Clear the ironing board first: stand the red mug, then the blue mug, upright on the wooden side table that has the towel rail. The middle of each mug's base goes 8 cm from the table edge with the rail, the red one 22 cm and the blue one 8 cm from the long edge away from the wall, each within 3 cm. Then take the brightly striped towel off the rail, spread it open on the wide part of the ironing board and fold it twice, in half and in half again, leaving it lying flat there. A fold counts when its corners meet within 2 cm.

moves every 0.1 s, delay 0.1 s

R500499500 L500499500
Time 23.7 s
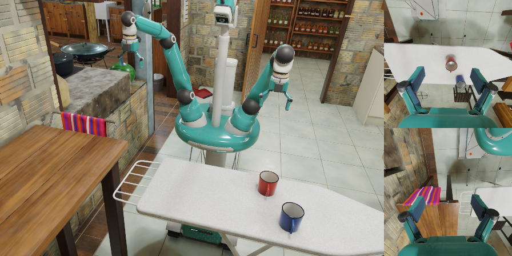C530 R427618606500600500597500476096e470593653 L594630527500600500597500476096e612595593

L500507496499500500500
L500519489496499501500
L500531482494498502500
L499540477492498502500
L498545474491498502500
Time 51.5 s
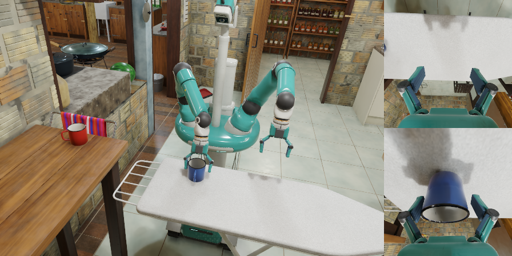C530 R516703508494594466599500484096e493614586 L594670497495598483597500475096e611604577

R500499500
hold
hold
hold
hold
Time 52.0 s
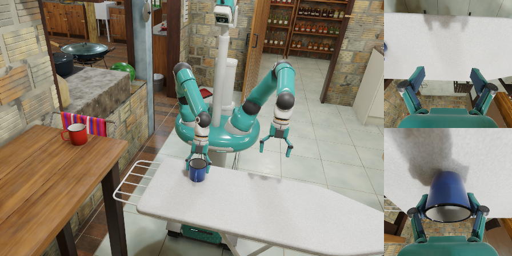C530 R516703508494594466599500484079e493614586 L594670497495598483597500475096e611604577

hold
hold
R497486501500501500500
R493472502500503500500
R490459503500505500500
R488452505500506500500
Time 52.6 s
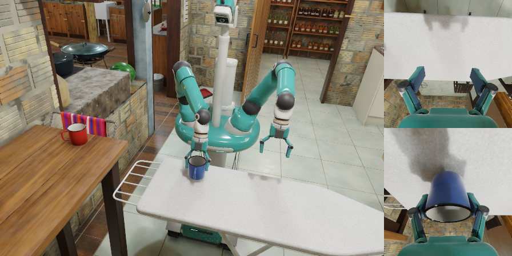C530 R514698508494594466598500482079e493612588 L594670497495598483597501475096e611604577

R485449505500507500500
R480451505500507500500
R472455506500508500500
R465461508500510500500
R459470509500511500500
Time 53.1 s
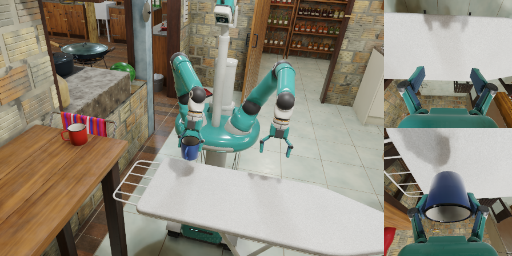C530 R504672511490594467595500469079e488605597 L594670497495598483597501475096e611604577

R454478509500511500500
R451487509500511501500
R449494510500511501500
R448498510500511500500
R448499510500511500500
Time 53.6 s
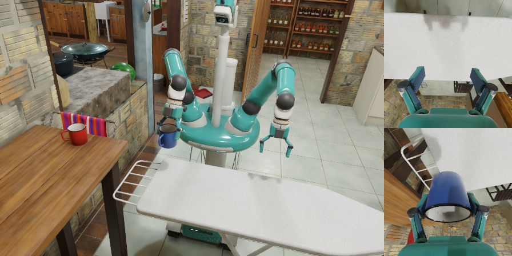C530 R478663515483594470587500450079e478602604 L594670497495598483597501475096e611604577

R449499510500511501500
R449499510500511501500
R449500510500511501500
R449500510500511500500
R449499510500511500500
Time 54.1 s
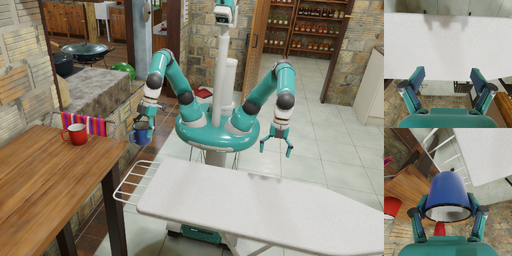C530 R449663520477594474575500433079e469604606 L594670497495598483597501475096e612604577

R449499510500511501500
R449500510500511501500
R450501510500511501500
R454505509500509501500
R460510508500508500500
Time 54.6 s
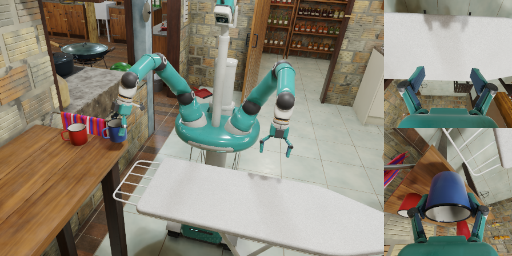C530 R421664524473594480559500419079e460610604 L594670497495598483597501475096e612604577

R470516506500505500500
R480520505500503501500
R488520504
R493515503
R497508501
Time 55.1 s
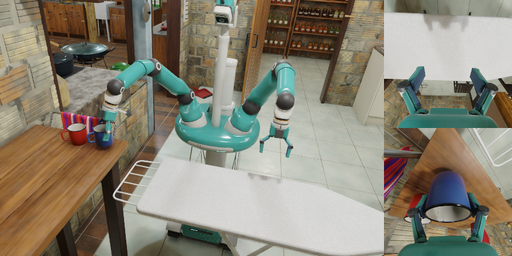C530 R406674527471594483552501414079e454616602 L594670497495598483597500475096e611604577

hold
hold
hold
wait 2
R500500501
R500503501
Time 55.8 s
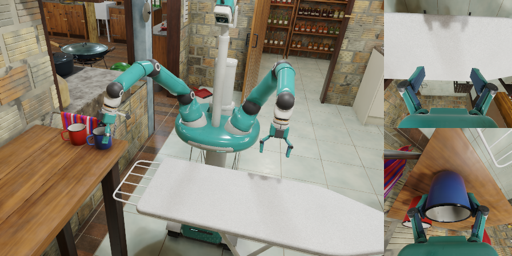C530 R405677527470594483552501414079e453617602 L594670497495598483597500475096e611604577

R500504501
R500504501
R501504501
R500498501500500500500
hold
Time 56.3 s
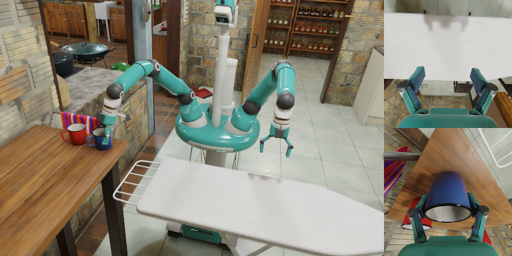C530 R405678527470594482552500414079e453617602 L594670497495598483597501475096e611604577

hold
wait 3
R501499500500500500518
hold
hold
hold
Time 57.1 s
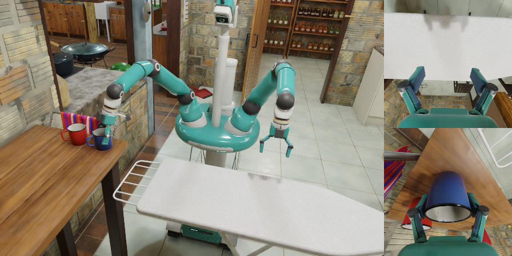C530 R405678527470594482552500414080e453617602 L594670497495598483597500475096e611604577

hold
hold
hold
hold
R504485504
R509470507
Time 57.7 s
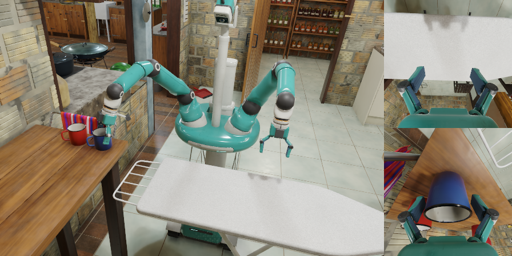C530 R405678527470594483552500414096e453617602 L594670497495598483597500475096e611604577

R511458511500499500500
R508456515500497500500
R495466523500492500500
R482479531500486499500
R473491534500483499500
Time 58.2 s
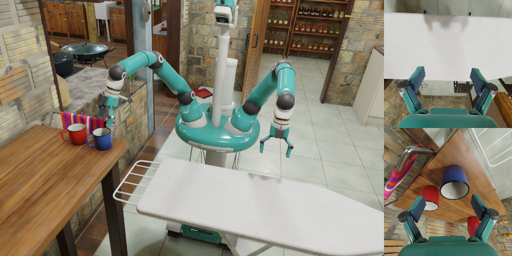C530 R406659536472594480559500420096e456609610 L594670497495598483597501475096e611604577

R470497534500483500500
R470500534500483500500
R469500533500482500500
R469500534500482500500
R469500534501483500500
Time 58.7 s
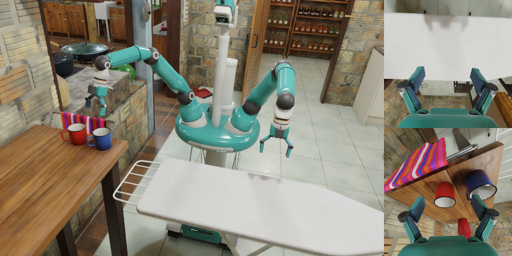C530 R389658554481594471583500444096e450607623 L594670497495598483597501475096e611604577

R470501533501483500500
R471503531500483500500
R473511525500485500500
R478520516500488500500
R486525504500493501500
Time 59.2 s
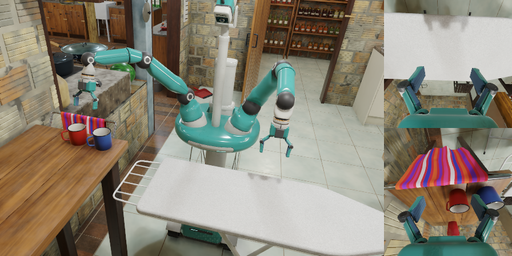C530 R373662570491594467596499471096e440614626 L594670497495598483597501475096e612604577

R492524497500497501500
R497517496
R499510497
R500504498
R500502499
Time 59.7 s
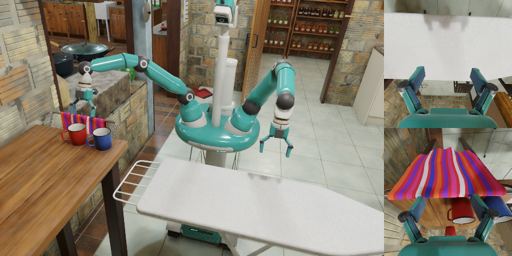C530 R370672569492594467597500476096e436619625 L594670497495598483597500475096e611604577

hold
hold
hold
hold
hold
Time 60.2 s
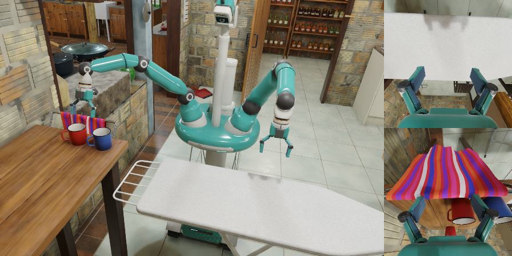C530 R370672568491594467597500476096e436619625 L594670497495598483597501475096e611604577

hold
hold
hold
hold
hold
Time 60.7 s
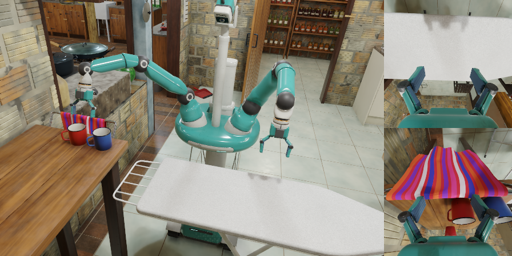C530 R370672568491594467597500476096e436619625 L594670497495598483597500475096e611604577

hold
R500502500
R500503499
hold
hold
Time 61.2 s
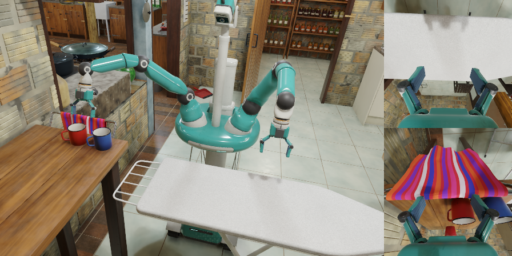C530 R370672568491594466597500476096e436619625 L594670497495598483597501475096e611604577

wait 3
R500503501
R501503502
R501504504
R501505506
R502505507
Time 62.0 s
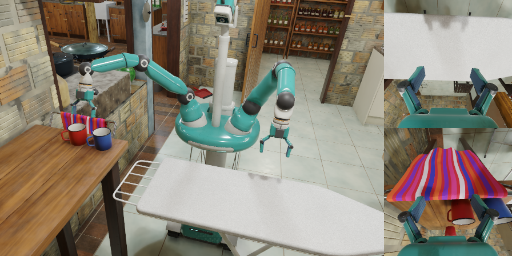C530 R370673569491594467597500475096e437618626 L594670497495598483597501475096e611604577

R502505507
R501505506
R501504505
R501504504
hold
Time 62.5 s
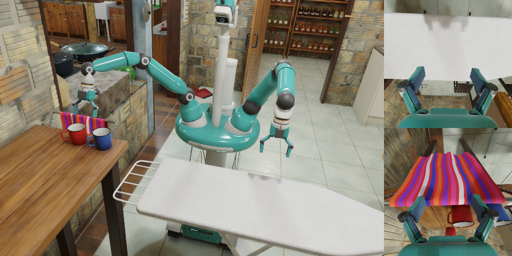C530 R371674573491594466597500475096e438616629 L594670497495598483597501475096e611604577

hold
hold
hold
hold
hold
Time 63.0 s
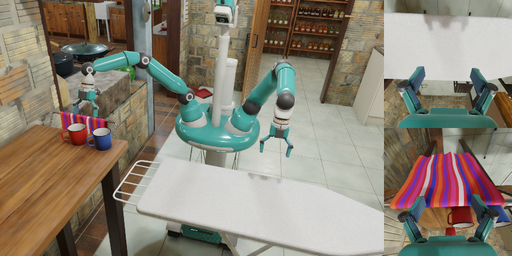C530 R371674574491594466597500475096e438615629 L594670497495598483597501475096e611604577

hold
hold
hold
hold
hold
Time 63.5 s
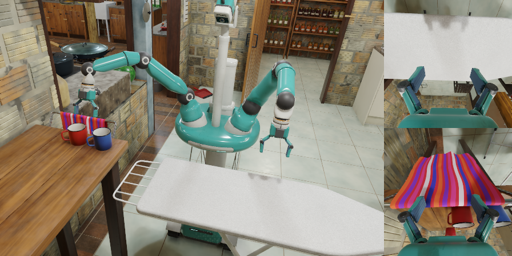C530 R371674574491594466597500475096e438615629 L594670497495598483597501475096e611604577

hold
hold
hold
hold
hold
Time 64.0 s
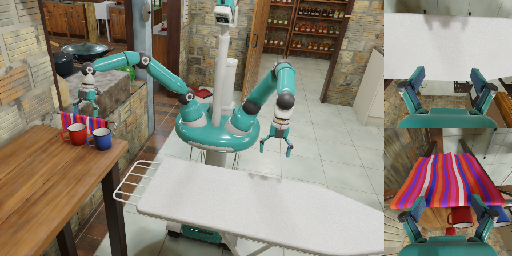C530 R371674574491594466597500475096e438615629 L594670497495598483597501475096e611604577

R503489503501499500490
R510478507502498502490
R526477508505493508474
R544486507508488512500
R555493505509486515500
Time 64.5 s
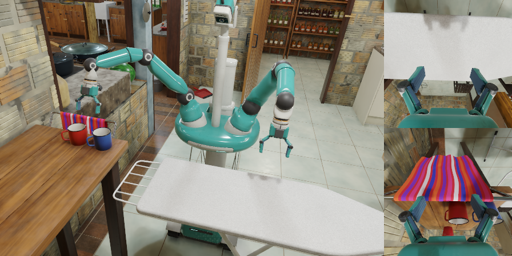C530 R377668576488594469598506481092e444609632 L594670497495598483597500475096e611604577

R559497504510484517500
R560500503512482518500
R560504503513482518500
R555512503516481519500
R547521503519480520500
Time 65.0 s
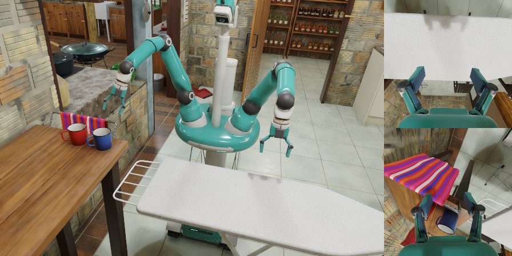C530 R409668578464591481591539515070e466594648 L594670497495598483597500475096e611604577

R534530501521481520500
R523536500522481520500
R514541499523482520500
R508544499523483519500
R504546499524483519500
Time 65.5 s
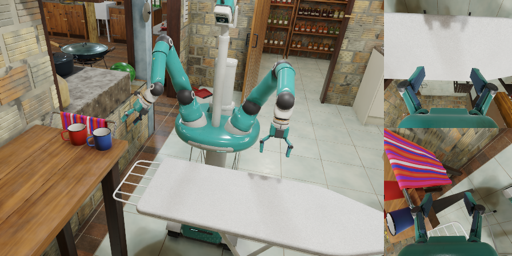C530 R426685579434575496557553562070e465595637 L594670497495598483597500475096e611604577

R503547498524483520500
R498546496524485520500
R491545495524487519500
R486543495522490517500
R482538494520494516500
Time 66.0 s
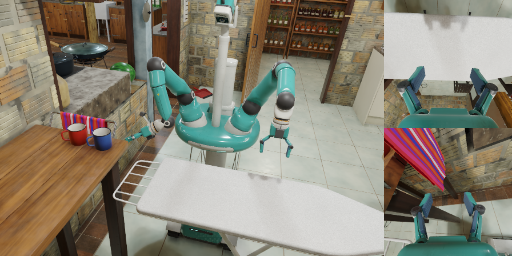C530 R425711577411546501517531594070e458617596 L594670497495598483597500475096e612604577

R480531494517496515500
R481526495514497512500
R484520497511498509500
R487514497508499507500
R493507498505499505500
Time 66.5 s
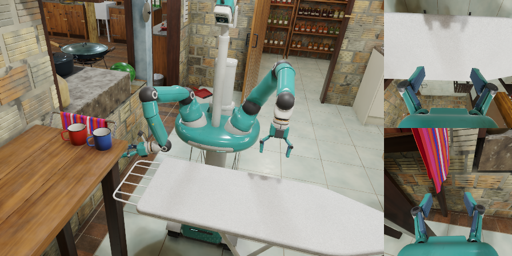C530 R416728573402522504504504600070e451647581 L594670497495598483597500475096e612604577

R498502500
R500499501500500500500
hold
R499499500
R493505493500503502500
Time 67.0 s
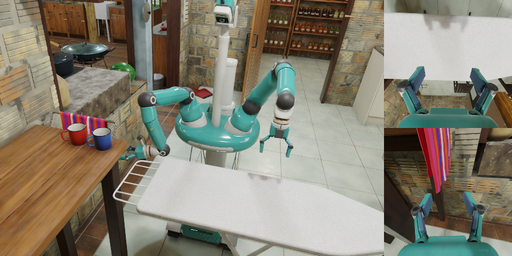C530 R414730573402517504504500600070e449652580 L594670497495598483597500475096e611604577

R487512486500506504500
R480515485500507504500
R475513488500506504500
R470507496
R467502504500501501500
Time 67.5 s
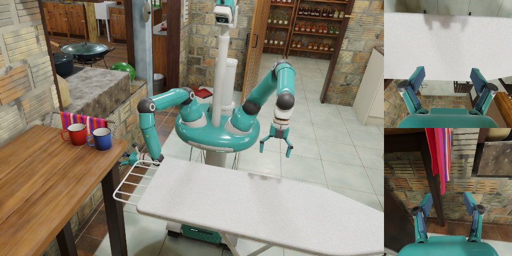C530 R406737566402511513514500599070e448662579 L594670497495598483597501475096e611604577

R466499508500500500500
R466499508
R467499508
R469499508
R474499506
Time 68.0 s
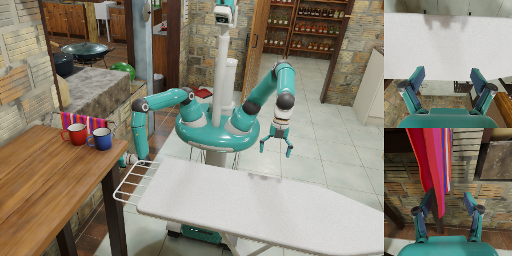C530 R387738569402510515515500599070e439664587 L594670497495598483597501475096e612604577

R480499505
R488498503
hold
hold
R501499501
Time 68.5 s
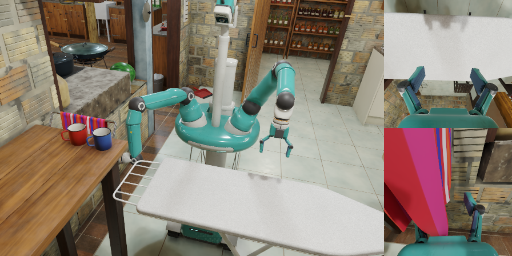C530 R378738571402511514514500599070e435665591 L594670497495598483597500475096e611604577

hold
hold
R500499501500500500460
R500499500500500500460
R500499500500500500460
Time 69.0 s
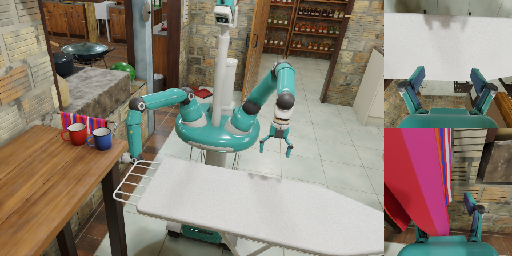C530 R378738571402511514514500599070e435665591 L594670497495598483597500475096e611604577

hold
R500498501500500500460
R500498501500500500460
R500499501500500500463
hold
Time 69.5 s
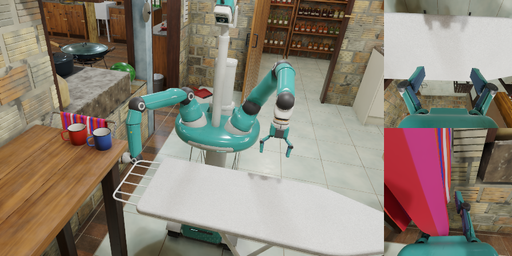C530 R378738571402511514514500599030e435665591 L594670497495598483597500475096e611604577

hold
hold
hold
hold
hold
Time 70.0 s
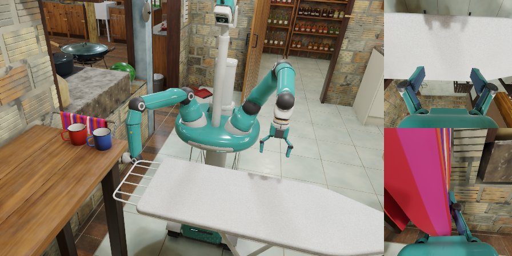C530 R378738571402511514514500599002e435665591 L594670497495598483597500475096e611604577

hold
R503485503501500500500
R505469505502499499500
R506457507503498499500
R507450509505498499500
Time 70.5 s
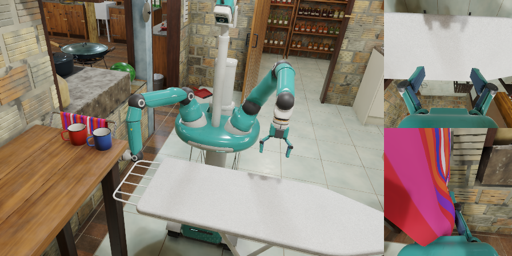C530 R379732572402511513513498599002e435658592 L594670497495598483597500475096e611604577

R507447510505499499500
R507446510505499499500
R508445510505499499500
R508445510505499499500
R507446509505498499500
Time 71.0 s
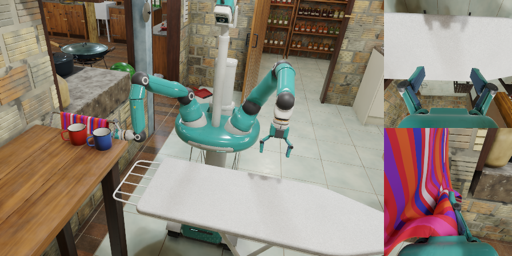C530 R383703577401512511510489599002e440631602 L594670497495598483597500475096e611604577

R507446510505498499500
R508446510505498499500
R508446509505498499500
R508445507505497500500
R508445504505496500500
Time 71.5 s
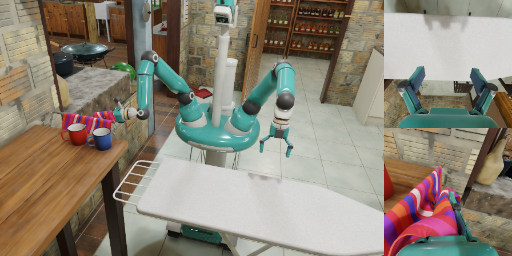C530 R387674582401514508505479598002e451608619 L594670497495598483597500475096e611604577

R508445502506494500500
R508445500506493500500
R508445497506492500500
R509445494506491501500
R509446492506489501500
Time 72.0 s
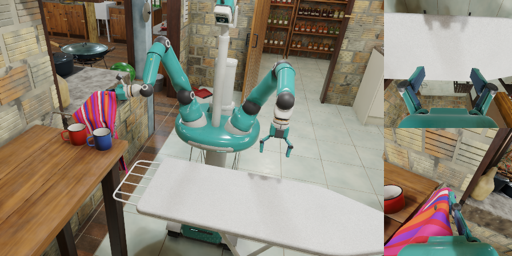C530 R392644583401514498494469595002e464595641 L594670497495598483597500475096e611604577

R509446491506489501500
R509445491506489501500
R510446490506488501500
R512448489506487502500
R516449487506486502500
